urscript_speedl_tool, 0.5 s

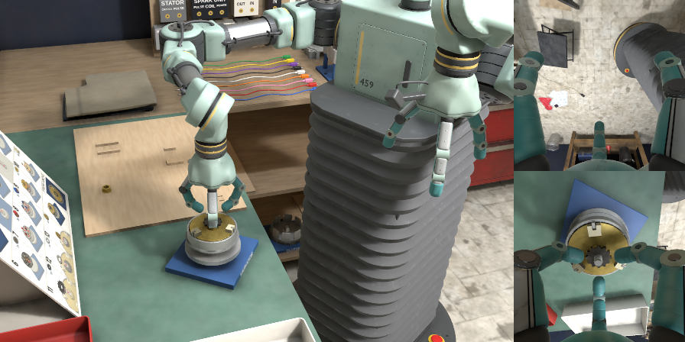R -74 708 929, 0 100 0, 90 0 -43, 43, tips 0 -30 133, 25 14 133, -26 14 133. L 287 469 769, 0 100 0, -73 0 68, 142, tips 0 82 147, 71 -41 147, -71 -41 147. Base. Camera 1601, 1 54 84, 100 -2 0

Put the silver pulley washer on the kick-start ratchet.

speedl(in_tool([0.171, -0.133, -0.011, 0.01, 0.00, 0.30]), a=5) # right
rq_move(192) # right
set_thumb([0.000, 0.004, -0.001]) # right
set_index([-0.006, -0.001, 0.001]) # right
set_middle([0.008, -0.003, -0.001]) # right
speedl(in_tool([0.000, 0.000, 0.000, 0.00, 0.00, 0.00]), a=5) # left
rq_move(0) # left
set_thumb([0.000, 0.000, 0.000]) # left
set_index([0.000, 0.000, 0.000]) # left
set_middle([0.000, 0.000, 0.000]) # left
set_base([0.000, 0.000, 0.000])
